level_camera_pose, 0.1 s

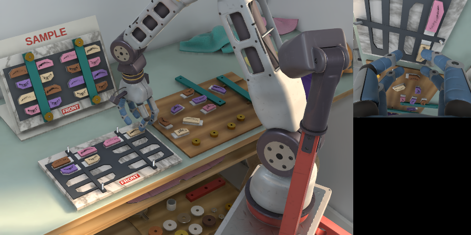R -59 967 1308, 11 99 5, -77 5 63, 32, tips 18 -24 147, 18 24 147, -18 24 147, -18 -24 147. Base. Camera 1051, 3 59 81, 100 -5 0
R485742577511599505423505563032t500500500i500500500m500500500r500500500 B500500500

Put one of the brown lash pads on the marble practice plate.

R491742582513599501460504592032
